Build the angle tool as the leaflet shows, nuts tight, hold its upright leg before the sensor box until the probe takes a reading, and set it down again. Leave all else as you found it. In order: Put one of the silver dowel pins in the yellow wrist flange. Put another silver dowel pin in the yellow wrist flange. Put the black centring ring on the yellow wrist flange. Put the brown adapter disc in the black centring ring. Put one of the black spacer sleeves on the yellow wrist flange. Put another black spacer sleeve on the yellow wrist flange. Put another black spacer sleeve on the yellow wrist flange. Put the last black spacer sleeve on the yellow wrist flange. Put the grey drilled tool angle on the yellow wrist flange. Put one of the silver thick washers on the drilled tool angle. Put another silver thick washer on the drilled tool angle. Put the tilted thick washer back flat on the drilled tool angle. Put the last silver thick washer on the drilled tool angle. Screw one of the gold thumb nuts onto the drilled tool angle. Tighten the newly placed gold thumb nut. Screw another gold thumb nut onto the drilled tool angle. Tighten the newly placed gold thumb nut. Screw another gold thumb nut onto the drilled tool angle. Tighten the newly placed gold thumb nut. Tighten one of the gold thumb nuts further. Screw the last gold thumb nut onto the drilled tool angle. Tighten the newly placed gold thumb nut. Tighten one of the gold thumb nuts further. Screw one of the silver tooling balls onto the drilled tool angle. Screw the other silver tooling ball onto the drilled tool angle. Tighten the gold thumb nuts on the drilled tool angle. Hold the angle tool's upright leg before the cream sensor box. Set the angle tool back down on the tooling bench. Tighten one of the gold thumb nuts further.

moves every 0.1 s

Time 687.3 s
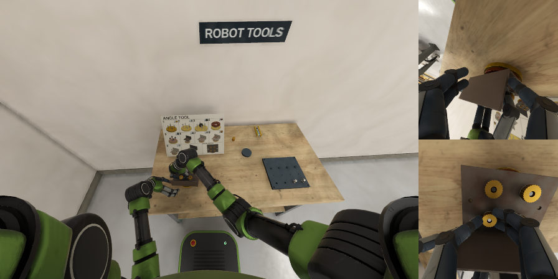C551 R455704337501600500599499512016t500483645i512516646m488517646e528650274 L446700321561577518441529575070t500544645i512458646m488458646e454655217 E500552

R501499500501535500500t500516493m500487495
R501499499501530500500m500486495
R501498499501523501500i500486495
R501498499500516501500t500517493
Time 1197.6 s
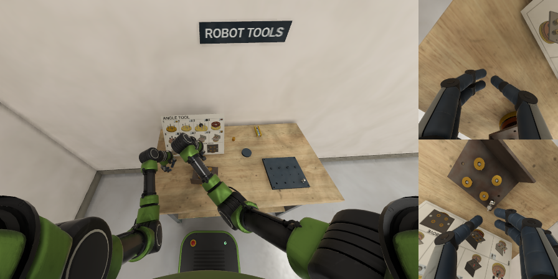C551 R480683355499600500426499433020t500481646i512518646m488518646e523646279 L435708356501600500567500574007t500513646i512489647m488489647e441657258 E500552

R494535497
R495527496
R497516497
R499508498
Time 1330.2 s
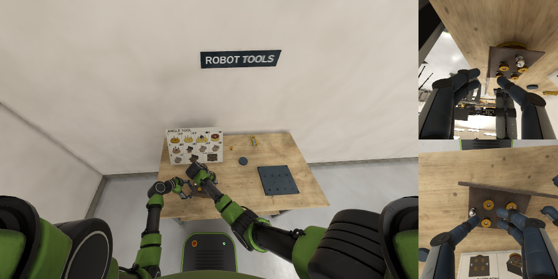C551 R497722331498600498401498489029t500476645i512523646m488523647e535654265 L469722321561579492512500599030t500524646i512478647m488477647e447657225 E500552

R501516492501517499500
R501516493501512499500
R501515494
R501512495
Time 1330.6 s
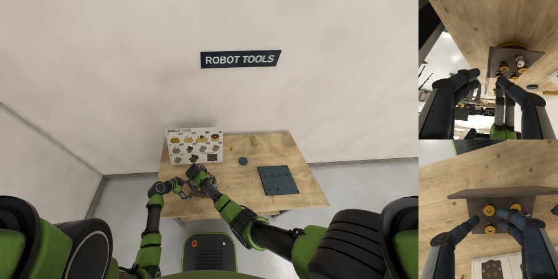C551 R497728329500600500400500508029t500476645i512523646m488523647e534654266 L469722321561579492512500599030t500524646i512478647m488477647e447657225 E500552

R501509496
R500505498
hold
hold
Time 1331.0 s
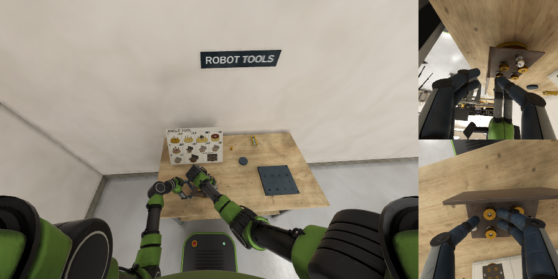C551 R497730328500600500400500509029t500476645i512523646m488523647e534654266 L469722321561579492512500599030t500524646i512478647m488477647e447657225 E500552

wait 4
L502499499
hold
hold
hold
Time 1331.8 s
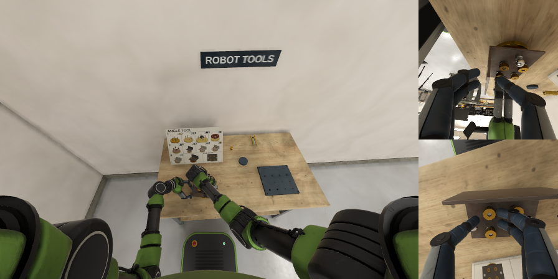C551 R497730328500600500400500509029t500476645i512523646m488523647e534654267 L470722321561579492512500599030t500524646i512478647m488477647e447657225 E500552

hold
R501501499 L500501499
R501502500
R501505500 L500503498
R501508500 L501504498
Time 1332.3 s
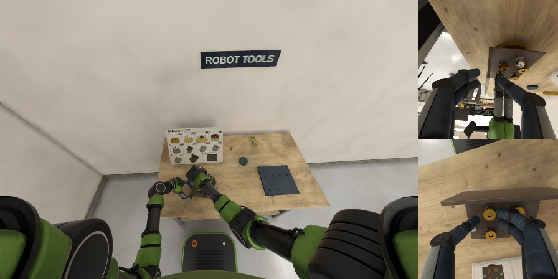C551 R497731329500600500400500509029t500476645i512523646m488523647e534653267 L469723321561579492512500599030t500524646i512478647m488477647e447657225 E500552

R501510499 L501506498
R501511499 L502507498
R501510499 L502506499
R501509499 L502505499
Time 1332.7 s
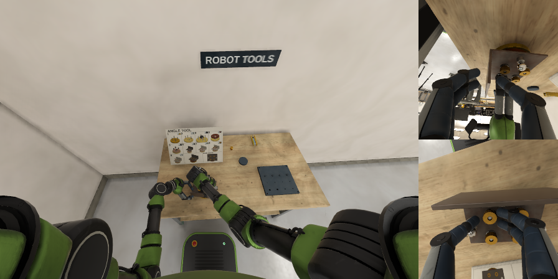C551 R497735329500600500400500509029t500476645i512523646m488523647e533653268 L470725321561579492512500599030t500524646i512478647m488477647e447657225 E500552

R501507499 L502503499
R502504500
L501501499
hold
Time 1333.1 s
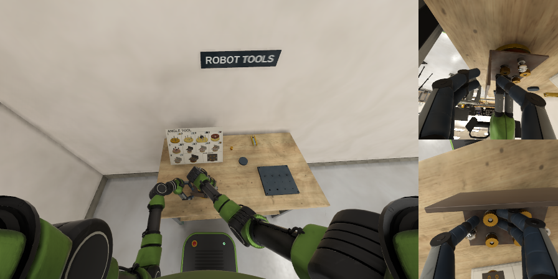C551 R497736329500600500400500509029t500476645i512523646m488523647e533653268 L470726321561579492512500599030t500524646i512478647m488477647e447657226 E500552

R501500499
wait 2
Lt500494500i500506500m500505500
hold
Lt500494500i500506500m500505500
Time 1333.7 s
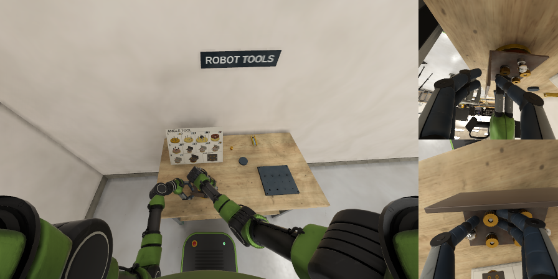C551 R497736329500600500400500509029t500476645i512523646m488523647e533653268 L470726321561579492512500599022t500520646i512481647m488480647e447657226 E500552

Lt500494500i500506500m500505500
Lt500494500i500506500m500505500
Lt500494500i500506500m500505500
Lt500494500i500506500m500505500
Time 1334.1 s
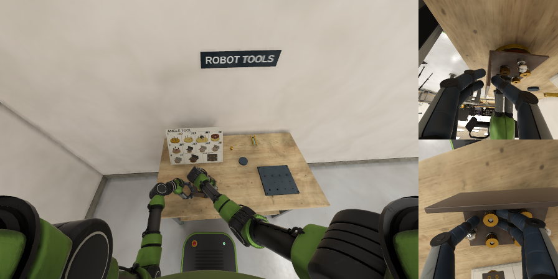C551 R497736329500600500400500509029t500476645i512523646m488523647e533653268 L470726321561579492512500599009t500513646i512488647m488486647e447657226 E500552

Lt500494500i500506500m500505500
Lt500494500i500506500m500505500
Li500505499m500505500
Lt500496499m500506500
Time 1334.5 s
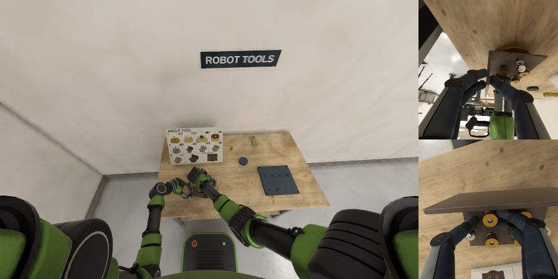C551 R497736329500600500400500509029t500476645i512523646m488523647e533653268 L470726321561579493512500599001t500509647i512491648m488490647e447657226 E500552

Lt500494497i500507497m500504498
Lt500486493i500513494m500510495
Lt500479489i500518492m500515492
Lt500480489i500518492m500517492
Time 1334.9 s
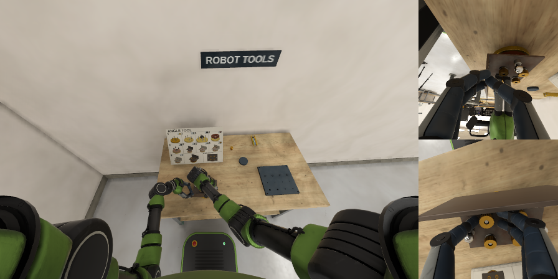C551 R498736329500600500400500509031t500475645i512523646m488523647e533653268 L470726321561579492512500599000t500499642i512500644m488489647e447657226 E500552

Lt500487492i500512494
Lt500494496i500505497
Lt500502502i500500501m500506498
Rt500501500 Lt500506504i500496502m500499501
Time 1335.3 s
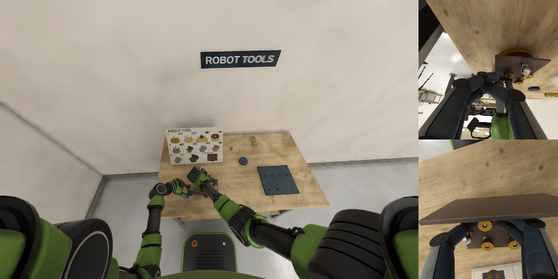C551 R497736329500600500400500509030t500475645i512523646m488522646e533653269 L470726321561579492512500599000t500488636i512509640m488505640e447657226 E500552

Lt500508506i500494504m500495504
Lt500510506i500492504m500494504
Lt500507504i500495503
L501499499t500509504i500493503m500494503
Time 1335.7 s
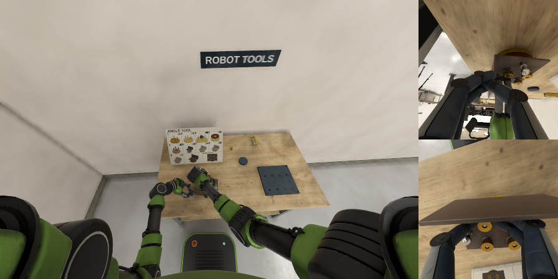C551 R497736329500600500400500509030t500475646i512523646m488522646e533653268 L470726321561579492512500599000t500497642i512503644m488501644e446657226 E500552

Lt500505502i500496502m500497501
Lt500501500i500499500m500500499
Lt500494497i500505498m500505498
Lt500490495i500508496m500508496
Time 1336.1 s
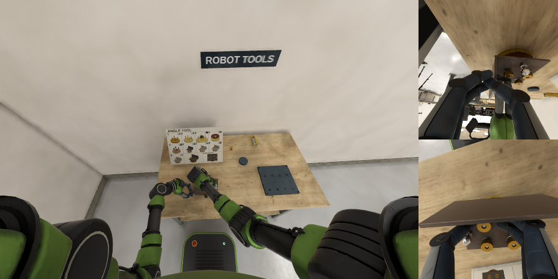C551 R497736329500600500400500509031t500475646i512523646m488522646e534653268 L470726321561579492512500599000t500499643i512500645m488498645e447657226 E500552

hold
Lt500499500i500501500m500501500
Lt500502501i500499501m500499501
Lt500509504i500494503m500494503
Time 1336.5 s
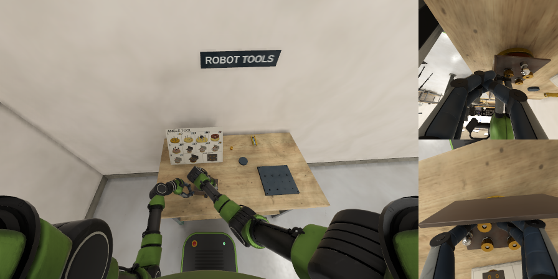C551 R497736329500600500400500509030t500475646i512523646m488522646e533653268 L470726321561579492512500599000t500495641i512503644m488502643e446657226 E500552

Lt500510504i500493503m500493503
Lt500507503i500494502m500494502
Lt500501500i500499500m500499500
Lt500491495i500507496m500508496
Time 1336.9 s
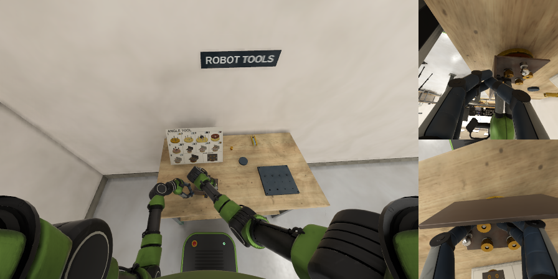C551 R497736329500600500400500509030t500475646i512523646m488521646e534653268 L470726321561579492512500599000t500502644i512498645m488496645e447657226 E500552

Lt500486492i500511494m500512494
Lm500510495
Lt500493497i500505498m500506498
Rm500503501 Lt500495497m500505498
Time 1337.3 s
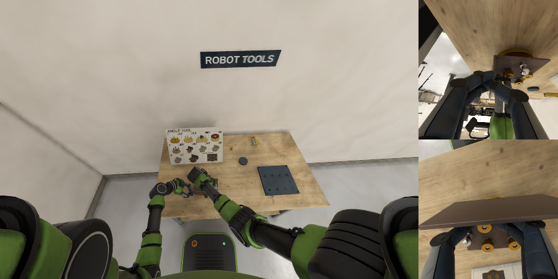C551 R497736329500600500400500509029t500475645i512523646m488521646e533653268 L470726321561579492512500599000t500495641i512504642m488502643e446657226 E500552

Lt500499500i500500501m500501500
R500501499 Lt500511505i500492504m500492504
Lt500512506i500491504m500491504
hold
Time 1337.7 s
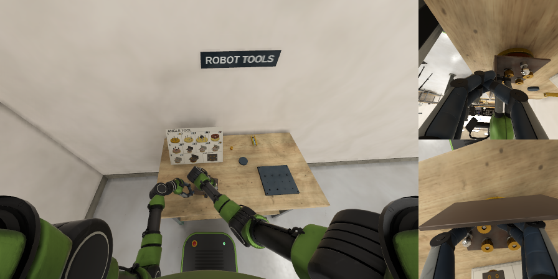C551 R497736329500600500400499509030t500475645i512523646m488522646e533653268 L470726321561579493512500599000t500496641i512504643m488502643e447657226 E500552

Lt500503502i500496502m500496502
Lt500499500i500499500m500499500
Lt500501500
Rm500503501 Lt500504501i500497501m500497501
Rm500504501 Lt500502501i500499501m500499501
Lt500497498i500502499m500502499
Lt500496498i500503499m500503499
Rm500505501 Lt500499500i500500501m500499500
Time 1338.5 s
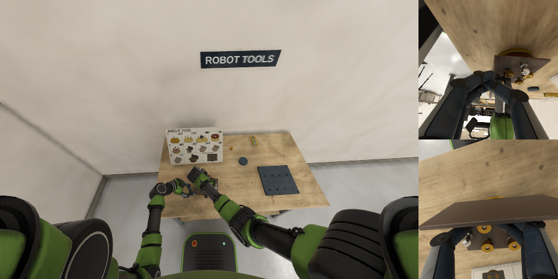C551 R497736329500600500400500509029t500475645i512523646m488521646e533653268 L470726321561579492512500599000t500497642i512504643m488502643e446657226 E500552

Li500500501m500499500
Lt500502501i500497501m500497501
Rm500506501 Lt500506502i500494502m500495502
Lt500505502i500495502m500496502
Lt500499499i500500501m500501500
Rm500506502 Lt500495498i500503499m500503499
Lt500497499i500490503m500491503
Rm500507502 Lt500498499i500493500m500493500
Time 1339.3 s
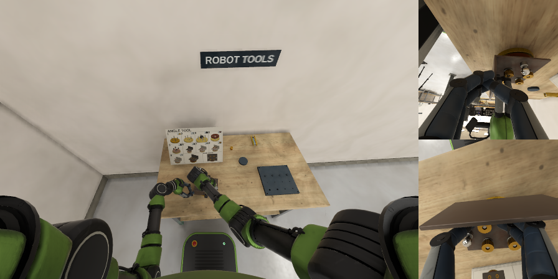C551 R497736329500600500400500509030t500475645i512523646m488522647e533653268 L470726321561579492512500599000t500496641i512501644m488499644e446657226 E500552

Li500493500m500493500
Li500492501m500491501
Li500490503m500489503
Li500489503m500489503
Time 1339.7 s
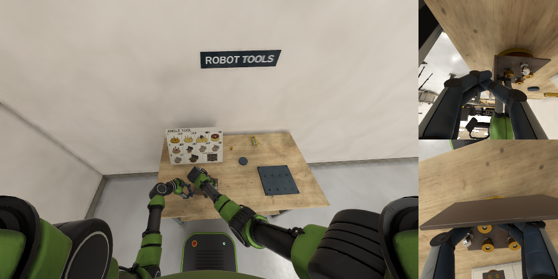C551 R497736329500600500400500509030t500475645i512523646m488522647e533653268 L470726321561579492512500599000t500493640i512497642m488494643e446657226 E500552

Rm500507501 Li500489503m500488503
Li500488503m500488503
Rm500508501 Li500488503m500488502
Li500488503m500492502
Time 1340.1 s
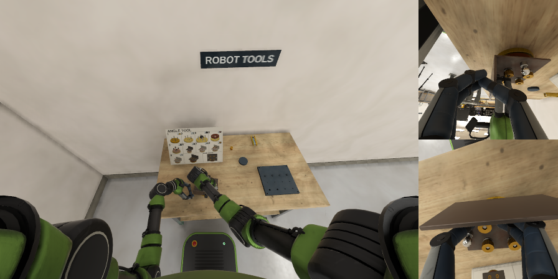C551 R497736329500600500400500509030t500475645i512523646m488522646e533653268 L470726321561579492512500599000t500492639i512488645m488481646e446657226 E500552

Li500489503
Li500493501
Rm500508502 Lm500499500
Li500499500
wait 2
R499500500 L499498499
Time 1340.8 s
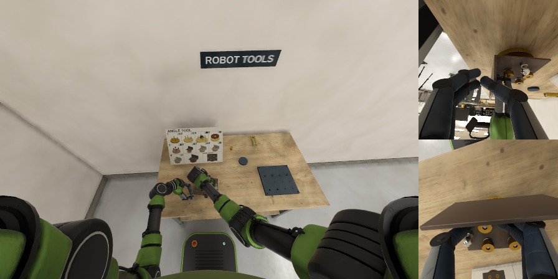C551 R497736329500600500400500509030t500475645i512523646m488523647e533653268 L470726321561579492512500599000t500495641i512479647m488479647e446657226 E500552

R500499501 L497496499
R502499503 L495493500
R503499505 L494491500
R504499506500500500500 L492490500
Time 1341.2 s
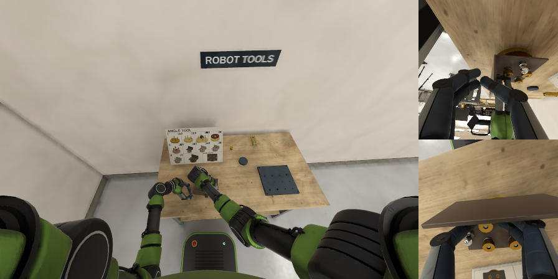C551 R498736329500600500400500509031t500475645i512523646m488524647e533653268 L469724321561579493512500599000t500495641i512479647m488479647e447657226 E500552

R505500507 L492489500
R505500506 L492489500
R505500505m500503500 L493491500
Rm500501500
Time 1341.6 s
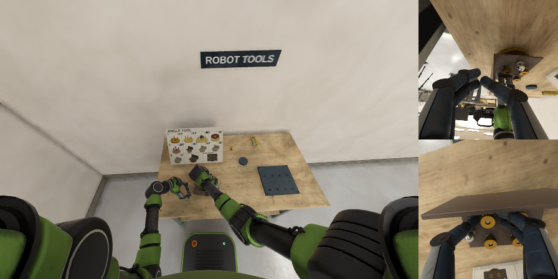C551 R500736331500600500400500509033t500475645i512523646m488529648e534653269 L466721321561579493512500599000t500495641i512479647m488479647e448657225 E500552

Rm500495499
Rm500494499 L500498499
R501500499
hold
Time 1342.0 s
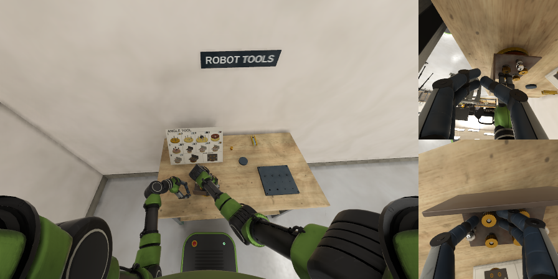C551 R500736332500600500400500509031t500475645i512523646m488524647e534653269 L466721321561579492512500599000t500495641i512479647m488479647e448657226 E500552

Lt500509503i500507500m500507500
R501500500 L500499499t500529505i500498500m500498500
R501500501 L500498499t500528504i500496500m500496500
L501498500
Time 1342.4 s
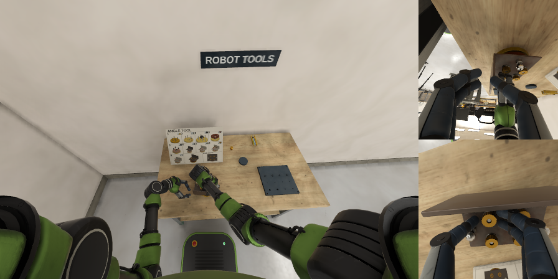C551 R500736332500600500400500509031t500475645i512523646m488524647e534653269 L466720321561579492512500599021t500517645i512479647m488479647e448657225 E500552

L503498500
L505500501
R501500499 L507501501t500501500
L510503500
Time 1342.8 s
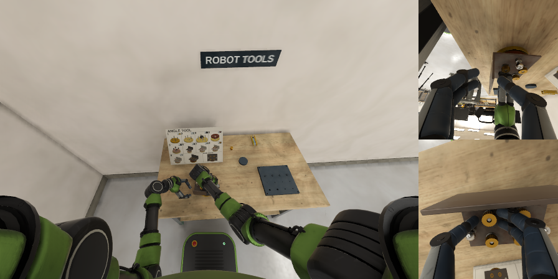C551 R500736332500600500400500509031t500475645i512523646m488524647e534653270 L467720322561579492512500599031t500525645i512476647m488476647e447657226 E500552

L514505499
L515507498
L513509498
L511510498
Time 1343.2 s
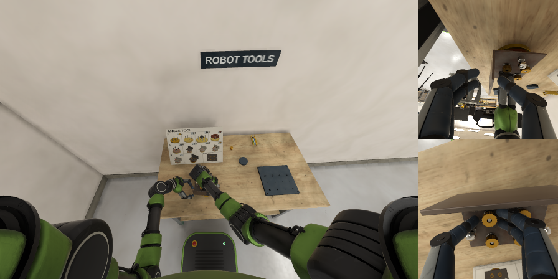C551 R500736332500600500400500509031t500475645i512523646m488524647e534653270 L471722322561579492512500599032t500525645i512476647m488476647e446657225 E500552

L509511498
L507510498
L505507498
hold
